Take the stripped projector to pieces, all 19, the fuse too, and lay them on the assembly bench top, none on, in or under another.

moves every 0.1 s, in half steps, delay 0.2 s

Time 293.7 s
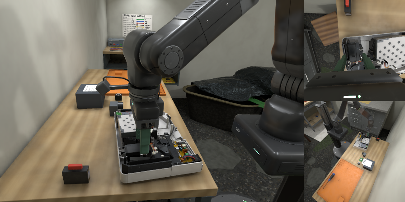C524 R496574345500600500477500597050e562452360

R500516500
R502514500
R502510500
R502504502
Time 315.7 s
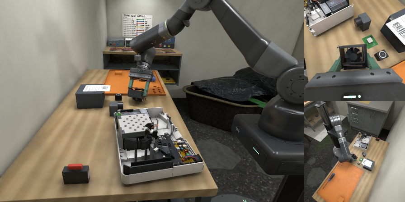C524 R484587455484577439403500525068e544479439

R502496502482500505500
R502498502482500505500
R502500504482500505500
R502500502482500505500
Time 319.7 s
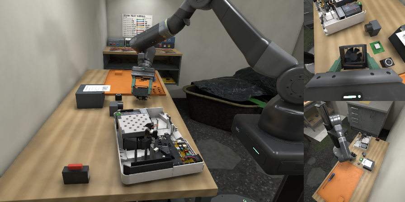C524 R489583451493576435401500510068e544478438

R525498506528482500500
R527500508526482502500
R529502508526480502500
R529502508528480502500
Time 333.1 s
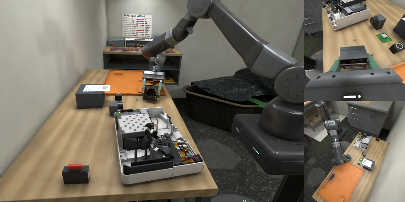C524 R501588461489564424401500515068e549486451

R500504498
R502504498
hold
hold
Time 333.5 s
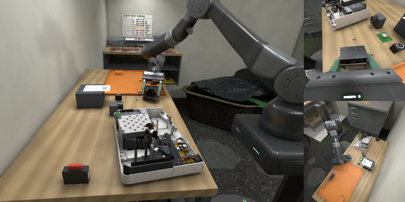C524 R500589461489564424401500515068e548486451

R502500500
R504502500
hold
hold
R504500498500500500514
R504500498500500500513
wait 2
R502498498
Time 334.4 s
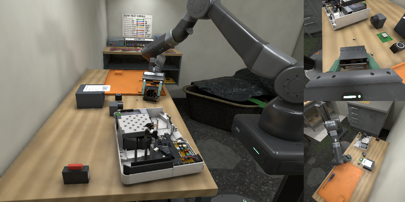C524 R501589461488564424401500515068e548487452

hold
hold
hold
hold
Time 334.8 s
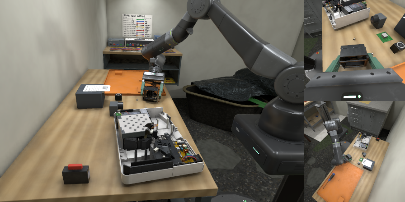C524 R501589461488564424401500515081e548486452

R502498500514500499500
R502496500528500496500
R502494498534500495500
R502498500534500495500
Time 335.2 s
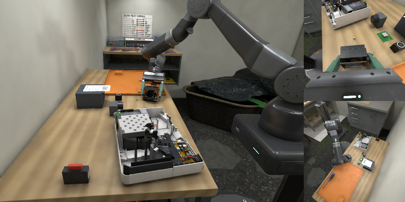C524 R501589461489567426401499515081e548485450

R502498502532500496500
R502496502532500496500
R502496502534500493500
R502498502534500493500
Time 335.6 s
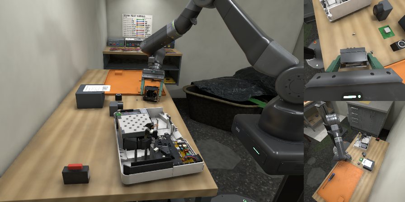C524 R501589462491583445401499515081e549476442

R502498500534500495500
R504496500534500495500
R504496500534500495500
R502496502532500494500
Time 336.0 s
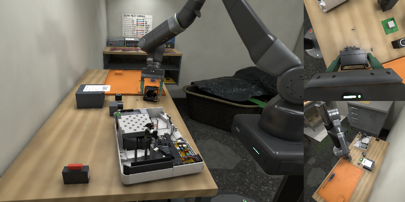C524 R501589462495594467401500515081e550469433

R502496502532500494500
R504496502532500496500
R504496500520500498500
hold
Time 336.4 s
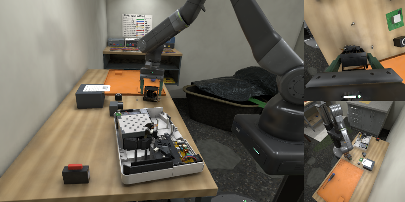C524 R501588463499600491401500515081e550464424

hold
hold
R502498498500498500460
R502498498500498500460
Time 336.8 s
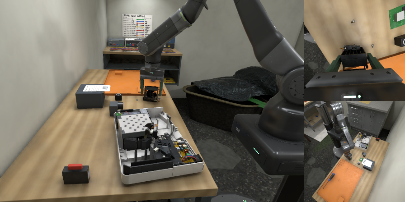C524 R501588463500600499401500515081e550463421

R502498498500500500460
R502498498500502500460
R502498498500500500490
R502498498500500500490
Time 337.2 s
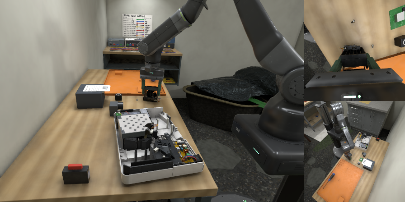C524 R501588463500600499401500514065e550463421

R502498500500500500490
hold
hold
hold
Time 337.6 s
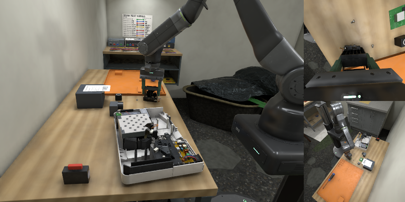C524 R501588463500600499401500514065e550463421

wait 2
R502496498498500500500
R502492498494500500500
R502490498486500503500
R502490498480500504500
R502492496474502504500
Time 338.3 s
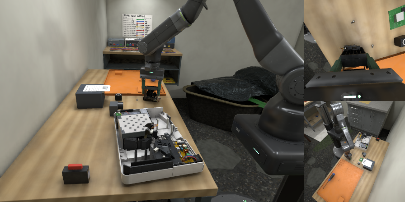C524 R501587463500600497401500514065e551463422

R502494496470502504500
R502496496468500504500
R500498496468498504500
R500496496468500506500
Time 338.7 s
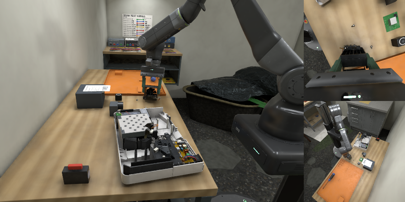C524 R501586463497598482401500515065e551465428

R502496494468500506500
R504496496472500504500
R504498496476500504500
R502498496486500503500
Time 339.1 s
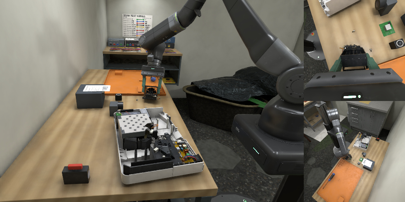C524 R501586462493590456401500514065e551470436

hold
hold
hold
R502496500488500501500
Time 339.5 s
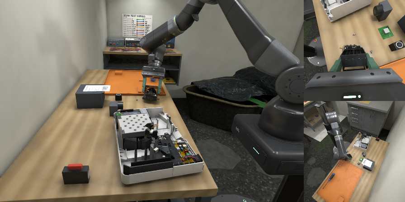C524 R501586462492584446401500514065e551473440

R500496500476500504500
R500500500472500504500
R502498498472500504500
R502498498474500504500
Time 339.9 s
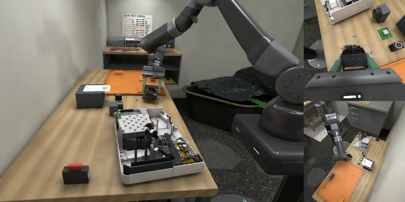C524 R501586462491579439401500514065e550476443

R504500498474500504500
R504500498476500504500
R502498498480500504500
R502498496486500503500
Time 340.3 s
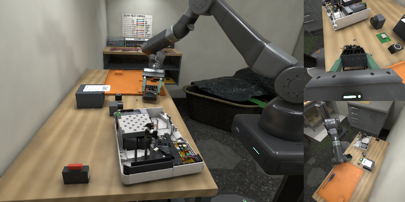C524 R501586462489565425401500514065e549484451

R502498496490500503500
R502498498494500500500
hold
hold
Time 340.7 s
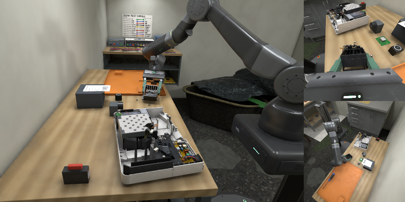C524 R501586461488556418401500514065e549489454

hold
hold
hold
R500484496508500499500
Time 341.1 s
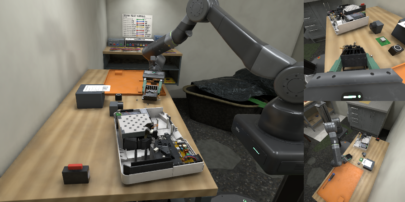C524 R501586461488555417401500514065e549489454

R500472496518500499500
R502466494526498498500
R502468494532498498500
R500470494534498495500
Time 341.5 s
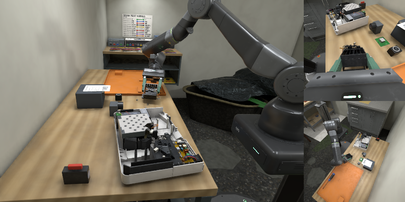C524 R500583461488560421401500514065e550485452

R497470492534498495500
R495472488534498495500
R495474484536498497500
R492480481536496497500
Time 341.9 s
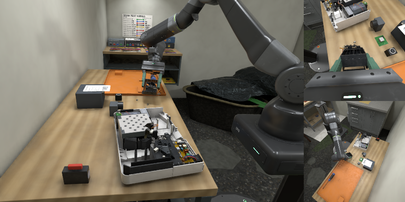C524 R500577460491578438401499513065e552472441

R490482479534498495500
R490484479534498495500
R492482477534498495500
R492480477534498495500
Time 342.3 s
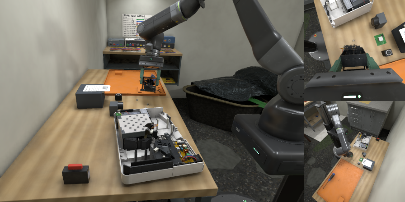C524 R498573456495591460401499511065e555462428

R492480477536498495500
R494482474536498497500
R494482474532498498500
R497488484520498498500
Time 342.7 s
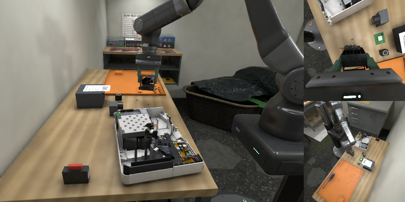C524 R496569452499599485400500509065e557456416

hold
hold
R502498500
R500498494
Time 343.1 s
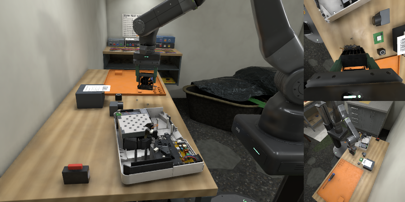C524 R495567448500600501400500508065e558453409

R488496477
R473496458500498500500
R457492441500496500500
R449488432500496500500
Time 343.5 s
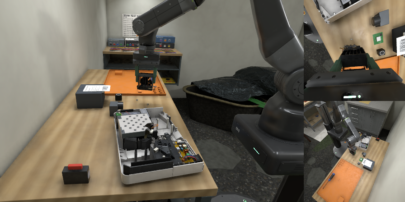C524 R493567447500600501400500508065e558453408

R446484424498496500500
R444482420498494500500
R442484420
R443486418500496500500
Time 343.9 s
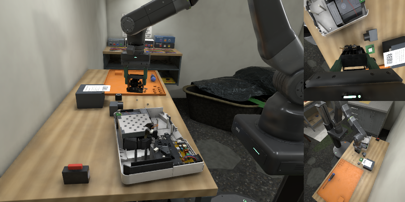C524 R483565432500600500400500505065e553455401

R449486416500494502500
R457488415
R467496412498496500500
R473502408498494500500
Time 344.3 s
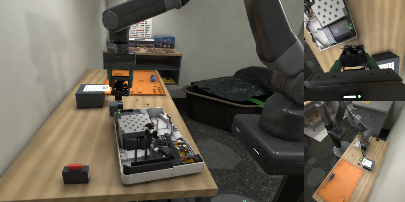C524 R470562414500600501400500501065e548458393

R481506405
R485506405500496500500
R487506405498494500500
R484508401498494500500
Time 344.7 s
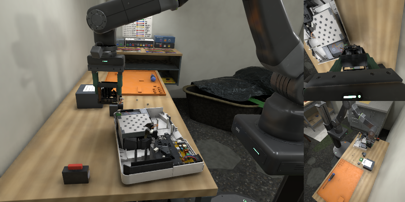C524 R464562394500600500400500498065e545461384

R484506401
R482506403
R485518411
R488532419
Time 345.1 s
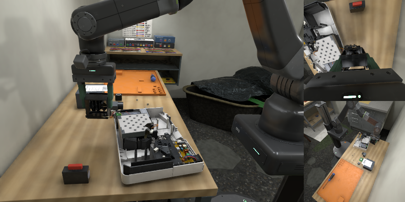C524 R460564375501600500400501494065e543464373

R492548442
R496560468
R497558488
R500550500
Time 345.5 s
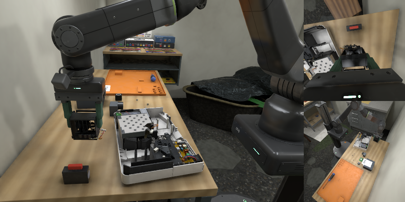C524 R457571355501600500400501494065e539471364

R502540504
R502532504
R500516502
hold
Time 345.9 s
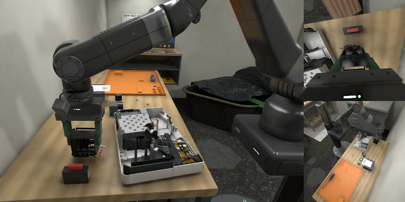C524 R456583354500600499400500494065e535476362

R502498502
hold
hold
hold
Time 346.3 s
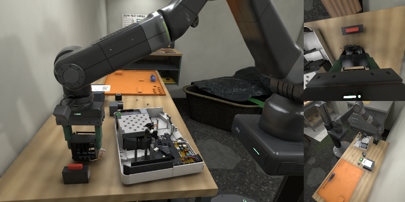C524 R456586354500600500400500494065e534477362

hold
R502498504
hold
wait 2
R502500500
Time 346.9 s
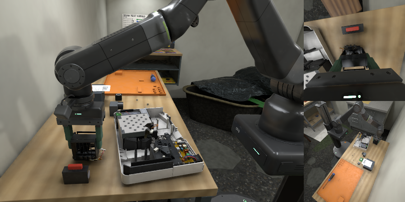C524 R456586354500600499400500494065e534477362

R502502498
R502504498
R502504500
R502504502
R502504502
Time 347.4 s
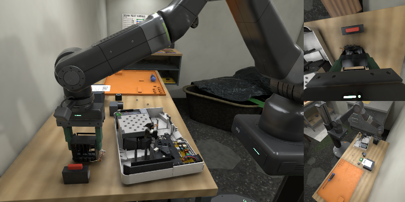C524 R456587354500600500400500494065e534478362

R502502502
hold
hold
R500498500
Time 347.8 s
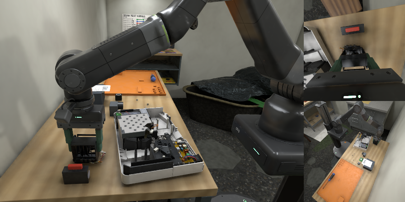C524 R456588354500600500400500494065e533478362

R500500500
hold
hold
R502500502500500500515
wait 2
R502498500
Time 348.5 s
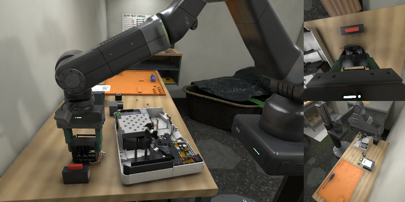C524 R456588354500600499400500494065e533478362

hold
hold
hold
R502480502
R502458502
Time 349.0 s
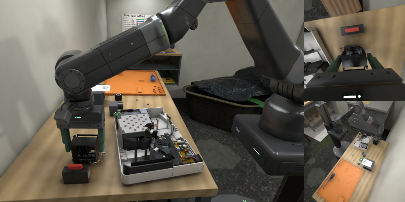C524 R456588354500600500400500494080e533478362

R504438502
R510430501
R530430504500496500500
R555442508500494500497
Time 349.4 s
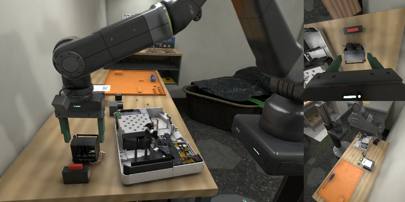C524 R456578354500600499400500494080e536475363

R577468508500492500507
R591496509500490500490
R593506511500490500484
R591502511502490500500
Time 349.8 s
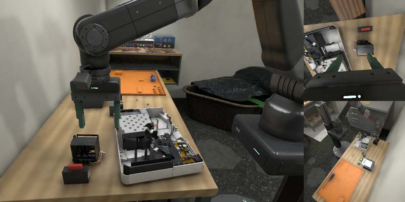C524 R470569355500600499401500489077e547463365

R591500509502490500500
R593500509500490498500
R593498509500490498500
R591500505500492500500
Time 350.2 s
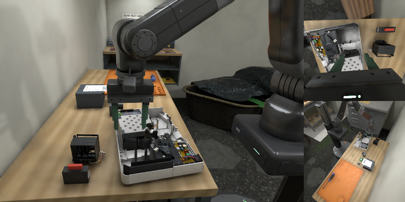C524 R490570357499600500402499481063e559453367

R581512506500494500500
R567524509
R542536505
R520544502
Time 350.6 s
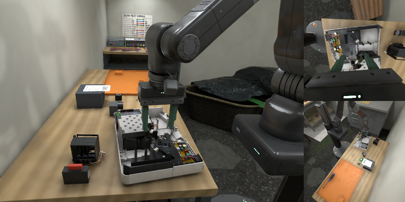C524 R508572359499600500403499476063e570446368

R506542504
R500530504
R500514502
hold
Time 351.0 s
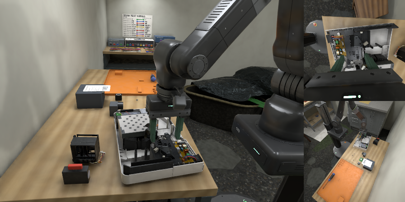C524 R512581360500600500403500476063e568447367

hold
R504504502
R504512502500498500500
R504516502
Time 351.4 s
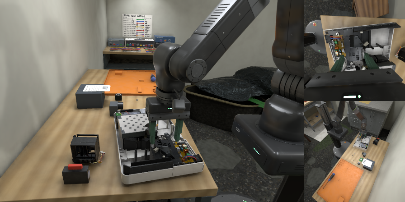C524 R512582360500600500403500476063e566448366

R504516502
R504514500
R504510500
R504512500
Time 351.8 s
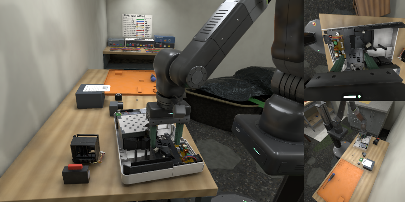C524 R512585360500600500403500475063e564450365

R502516500
hold
R504516500
hold
